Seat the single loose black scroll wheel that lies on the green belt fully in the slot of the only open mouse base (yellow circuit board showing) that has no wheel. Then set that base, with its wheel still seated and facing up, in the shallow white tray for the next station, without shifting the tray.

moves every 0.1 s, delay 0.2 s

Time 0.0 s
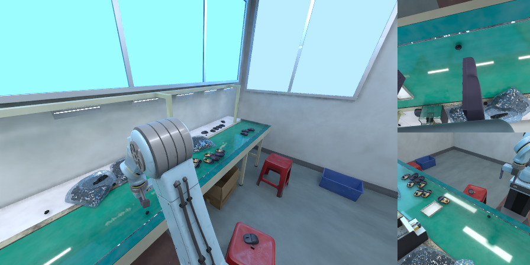C525 R443637352500600500433500426072e487536305 E452524

hold
E501510
E504536
E508568
E512593
E513600
E511586
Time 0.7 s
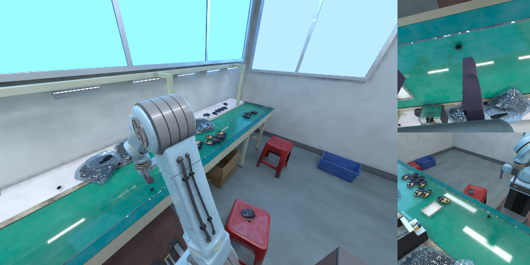C538 R447631355500600500431500428072e490530307 E454537

E507556
hold
hold
hold
hold
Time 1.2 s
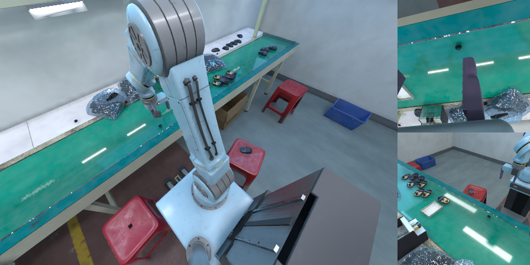C556 R453624360500600500427500431072e494523310 E456555

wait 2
B501500500
B507500500
B519500500
B532500500
B543500500
B551500501
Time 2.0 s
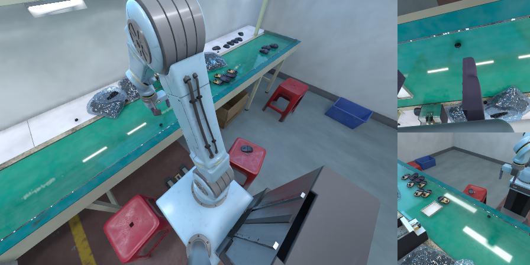C556 R453624361500600500427500431072e492523312 E456555

B558500501
B560499500
B558499500
B554500500
B546500500
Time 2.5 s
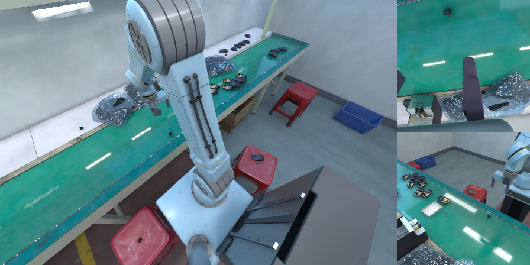C556 R453624360500600500427500431072e491523312 E456555

B536500500
B523500501
B511500501
hold
hold
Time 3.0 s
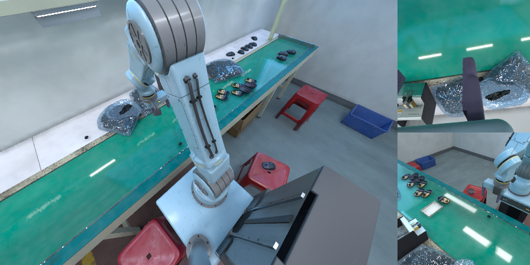C556 R453625360500600500427500431072e494523310 E456555

hold
hold
hold
R503506499500506500460
R507514497500514500460
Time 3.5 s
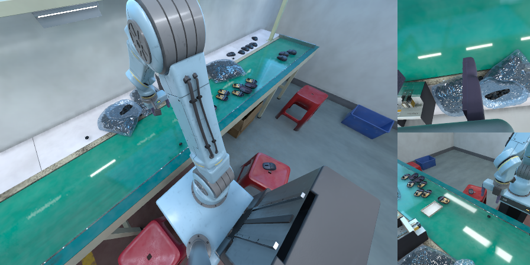C556 R453624360500600500427500431072e494523310 E456555

R512525494500525500460
R516533492500536500460
R518539490500542500473
R519542489500544500500
R521544489500546500500
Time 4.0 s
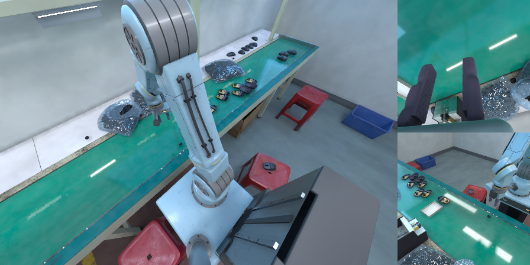C556 R460639357500600500403500478020e489526313 E456555

R521543491500545500500
R520541491500543499500
R519537491500540499500
R514526493500529500500
R510516496500519500500
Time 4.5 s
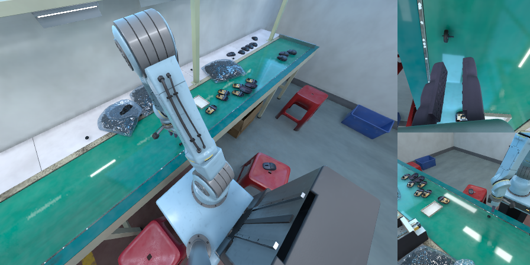C556 R471662351500600500418500557020e479534325 E456555

R504507499500509500500
hold
R500500500
hold
hold
R502506501500500500497
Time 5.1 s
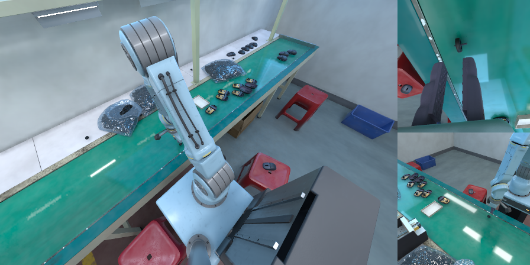C556 R473666350500600500429500571020e478537329 E456555

R505512502500500500507
R508517504
R509520504
R507521503
R505519501
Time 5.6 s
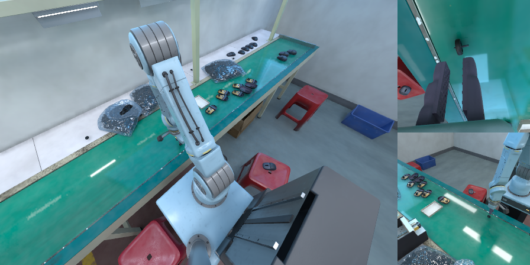C556 R476673352500600500429500571017e481542339 E456555

R503514500
R502511499500501500500
R500506499
hold
hold
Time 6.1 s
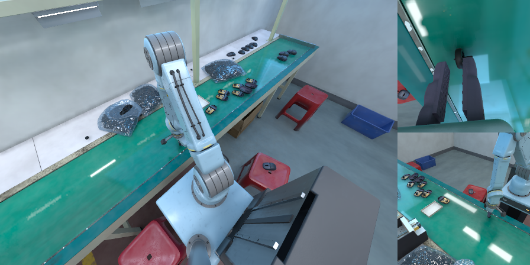C556 R478681352500600500430500571017e482548347 E456555

R500500500500500500493
hold
hold
hold
R500500500500500500491
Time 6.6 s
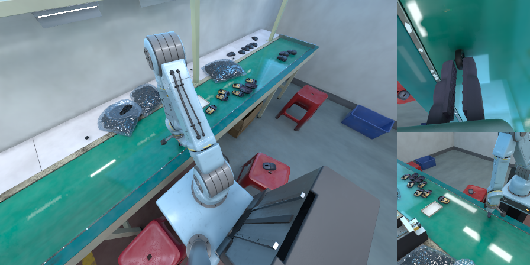C556 R478681352500600500430500571009e482548347 E456555

hold
hold
hold
hold
hold
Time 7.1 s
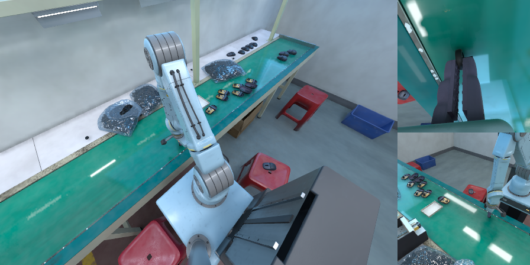C556 R478681352500600500430500571006e482548348 E456555

R500493500
R501485501
R505477505
R509475512500499500500
R514483522
R520493531
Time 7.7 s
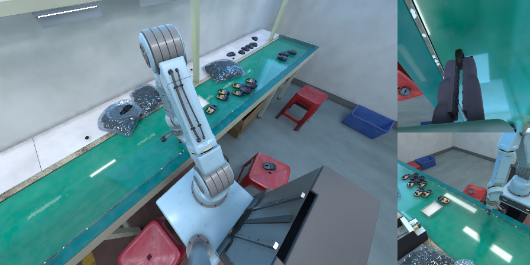C556 R480672354500600500429500571006e484541339 E456555

R526499539500499500500
R529501543
R530501546500499500500
R531501546
R531501545501499500500
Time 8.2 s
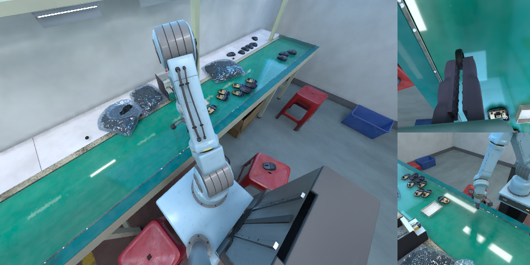C556 R494670375500600500428500570006e493543346 E456555

R530502544501499500500
R529503545500499500500
R529503546500499500500
R529503546500499500500
R529503546501499500500
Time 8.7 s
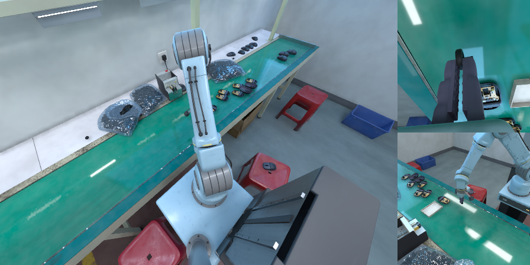C556 R511671400500600500427500568006e503551358 E456555

R526502543501499500500
R523501538500499500500
R517500527500499500500
R511500517
R505499508
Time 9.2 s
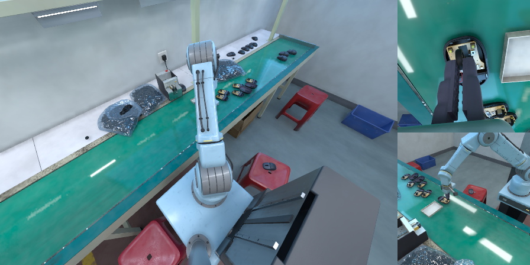C556 R524672421500600499425500567006e511562367 E456555

hold
R500500500
hold
hold
R499505498500499500500
R498510496500498500500
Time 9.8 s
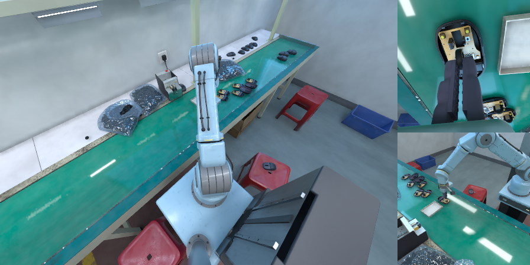C556 R526672423500600500425500567006e511563368 E456555

R499512497
R499510499500499500500
R500507500
hold
R500500500
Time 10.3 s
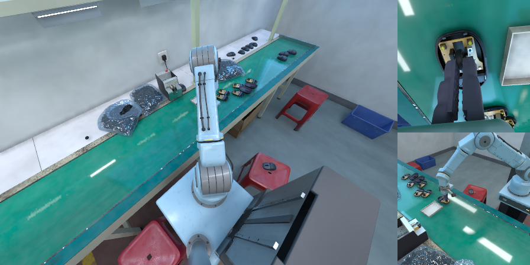C556 R525677422500600500424500565006e512565370 E456555

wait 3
R500501500
R500502501
R500504501
R500504501
R500503500
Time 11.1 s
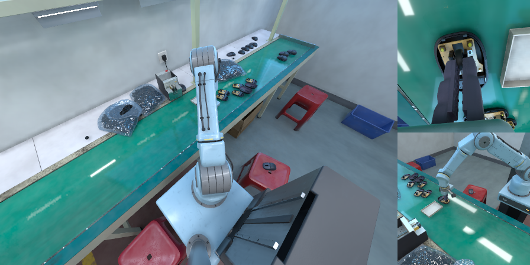C556 R525678423500600500424500565006e512566370 E456555

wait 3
R500501500
hold
R501501500
R501501499
hold
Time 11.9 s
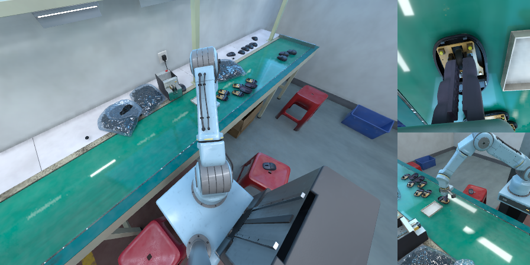C556 R525679423500600500424500565006e512567370 E456555

R501501499
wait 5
R501500500
hold
hold
hold
hold
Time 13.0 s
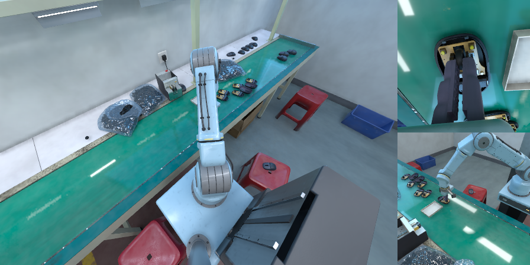C556 R526679422500600500424500565006e512567370 E456555

R500500499500500500514
R500500499500500500511
hold
hold
hold
R501501500
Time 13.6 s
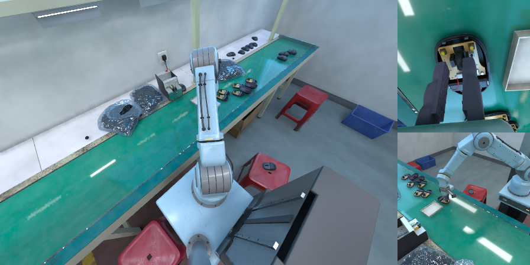C556 R526679422500600500424500565017e512567370 E456555

R501502500
R501503500
hold
hold
R500501500500500500483
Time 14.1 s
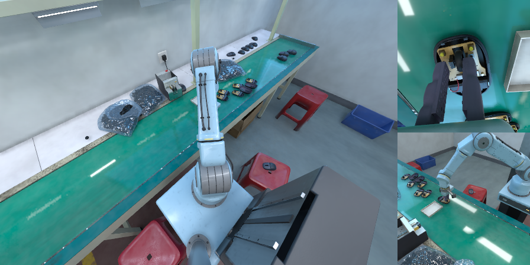C556 R526680422500600500424500565017e512567371 E456555

hold
hold
hold
hold
hold
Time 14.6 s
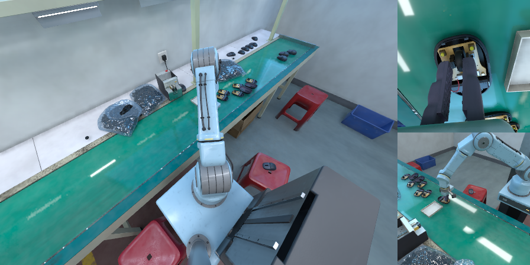C556 R526680422500600500424500565012e513567371 E456555

hold
hold
hold
hold
hold
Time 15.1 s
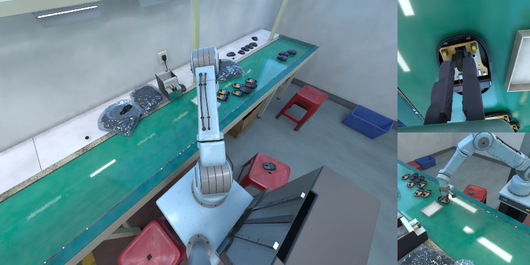C556 R526680422500600500424500565011e513567371 E456555

hold
hold
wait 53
R500502500500500500514
R500502500500500500506
hold
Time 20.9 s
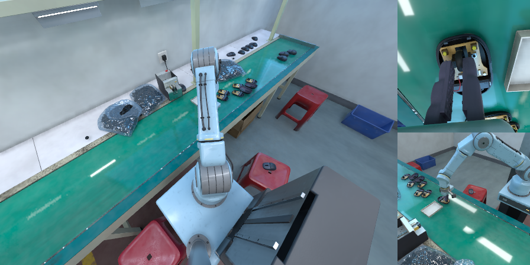C556 R526680422500600500424500565011e513567371 E456555

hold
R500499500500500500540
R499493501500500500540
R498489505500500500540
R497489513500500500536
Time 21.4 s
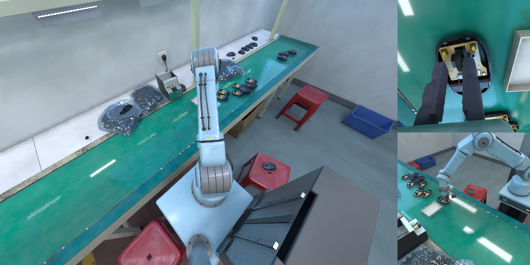C556 R526679422500600500424500565028e512566370 E456555

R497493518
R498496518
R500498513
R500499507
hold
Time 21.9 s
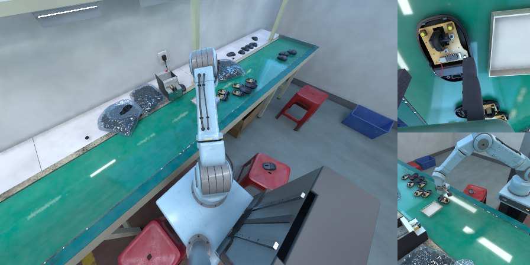C556 R525675430500600500424500565064e511569371 E456555

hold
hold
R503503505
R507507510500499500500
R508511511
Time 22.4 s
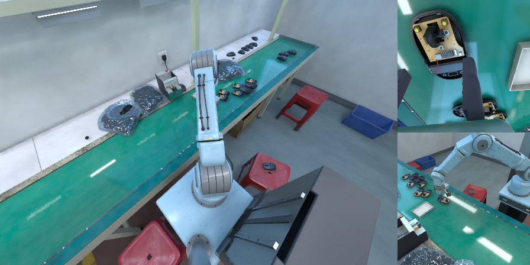C556 R525675431500600500424500565064e512570372 E456555

R507512510500499500500
R504512506
R502511502
R500506500
hold
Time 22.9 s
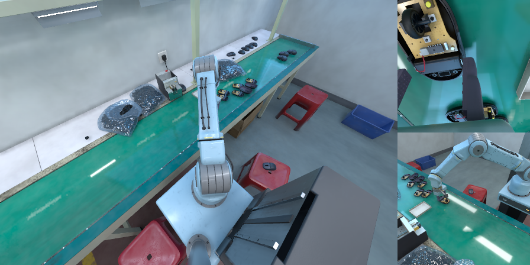C556 R528681435500600500423500564064e514577376 E456555

hold
R500500500500499500483
hold
hold
hold
hold
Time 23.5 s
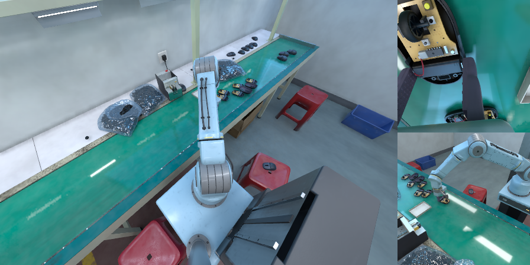C556 R528682435500600500422500563053e514577376 E456555

hold
R500500500500501500490
hold
hold
hold
hold
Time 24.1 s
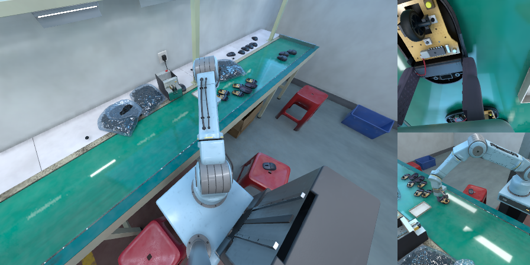C556 R528682435500600500423500564053e514577376 E456555

R500493500
R499485500500499500500
R498476502500494500500
R496473505500488500500
R494481510500479500500
R491493514500470500500
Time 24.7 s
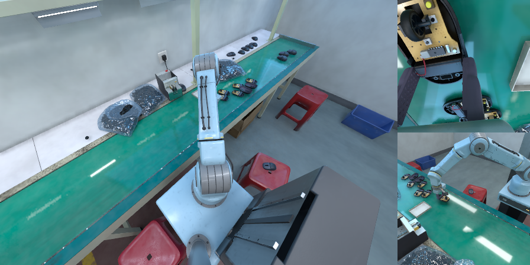C556 R527673436500600500417500556053e514572373 E456555

R489499518500463500500
R488499521500458500500
R487501522500456500500
R486502521500456500500
R487501519500458500500
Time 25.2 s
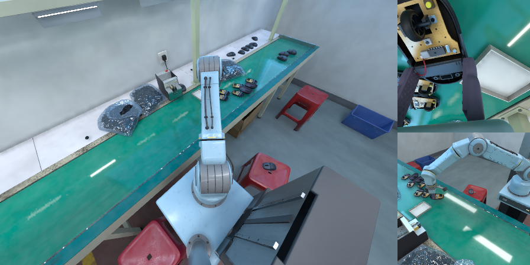C556 R521671446500600499401500488053e518578376 E456555

R488501517500462500500
R491501513501472500500
R495501508501482500500
R498500504500492501500
hold
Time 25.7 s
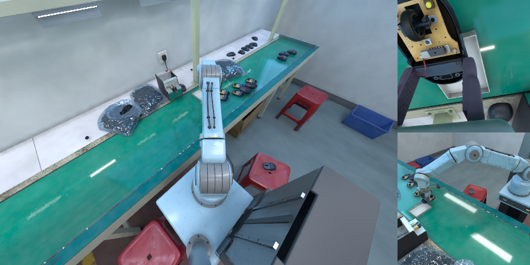C556 R516672454501600500426501433053e519587380 E456555

R500500500500500500500
hold
hold
hold
B504500500
B516500500
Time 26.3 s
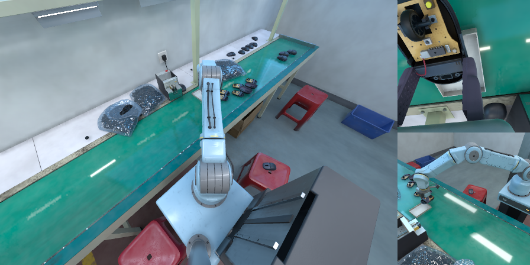C556 R516671455500600500427500432053e519588380 E456555

B530500501
B540500501
B539499500
B529499500
B512500500
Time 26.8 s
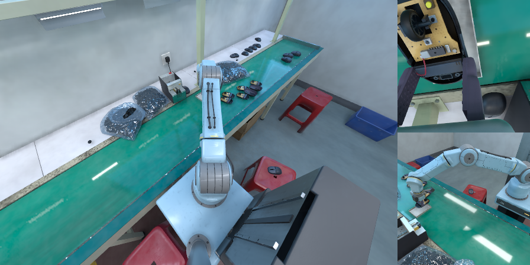C556 R516671455500600500427500432053e519588380 E456555

hold
hold
hold
hold
hold
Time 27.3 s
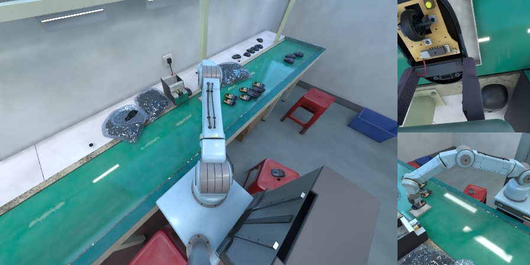C556 R516671455500600500427500432053e519588380 E456555

R500505500500501500500
R500510500
R500513500500501500500
R500515500500501500500
R500515500500501500500
R500513500
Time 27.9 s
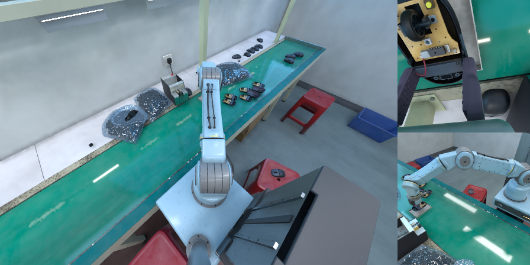C556 R516676455500600500426500433053e519591381 E456555

R500510500
R500506501
hold
R500501500
hold
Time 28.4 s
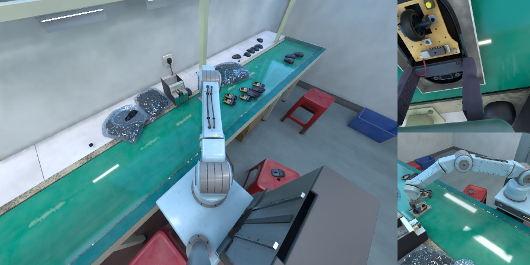C556 R516681455500600500425500433053e519594382 E456555

hold
hold
R500500500500500500515
R500500500500500500505
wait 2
R499498499
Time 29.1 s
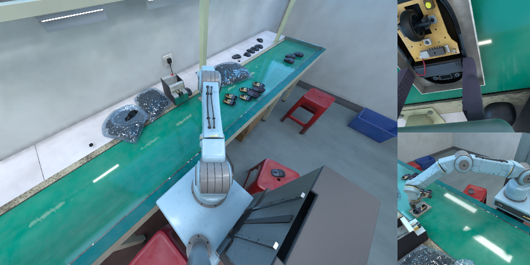C556 R516682455500600500425500433058e519594382 E456555

R499495499
R499489499
R500483498
R502479497
R506479494
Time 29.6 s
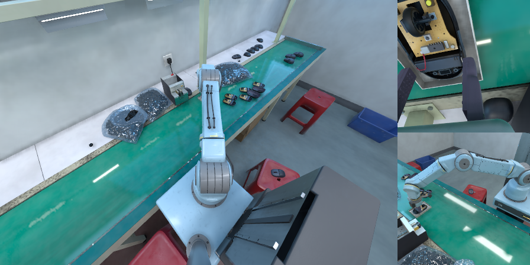C556 R516677454500600500425500433058e518591381 E456555

R510476490
R513472486
R513473486
R509480490
R505488495
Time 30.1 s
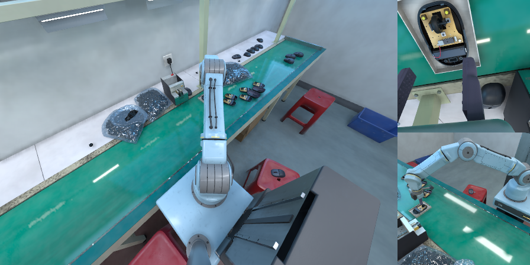C556 R521664449500600500425500433058e522576376 E456555

hold
hold
hold
hold
hold
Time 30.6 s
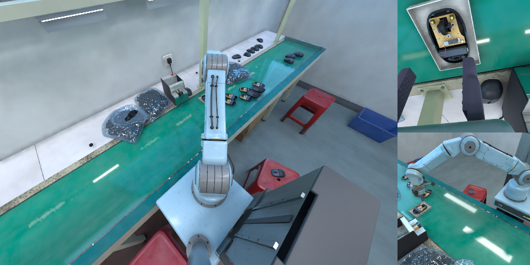C556 R522660447500600500425500433058e523573374 E456555

hold
hold
hold
hold
hold
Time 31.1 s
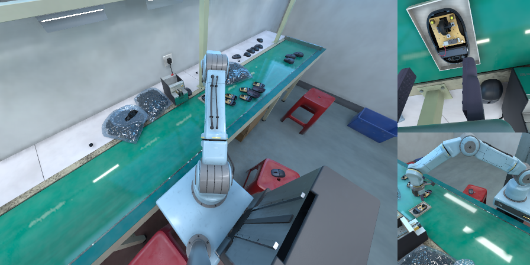C556 R522660447500600500425500433058e523573374 E456555

hold
hold
hold
hold
hold
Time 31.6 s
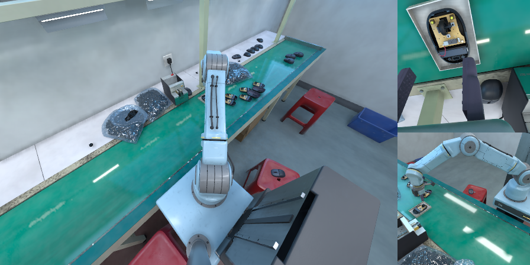C556 R522660447500600500425500433058e523573374 E456555

done
